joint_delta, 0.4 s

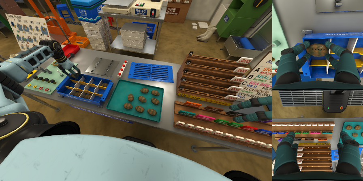R joints 109 90 -71 136 119 -115 -38, 283 -312 312, 0 0 -100, 0 100 0, 112, tips 19 -66 131, 19 66 131, -19 66 131, -19 -66 131. L joints 62 74 -69 64 -94 81 -104, 457 579 67, 0 0 -100, -4 -100 0, 37, tips 19 26 131, 19 -28 131, -19 -28 131, -19 28 131. Torso joints 685. Base. Camera 125 18 572, 52 14 -84, 25 -97 0

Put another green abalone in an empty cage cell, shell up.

Rt500500500i500500500m500500500r500500500 L499501500505500499504496t500499500i500503500m500502500r500497499 B500500500
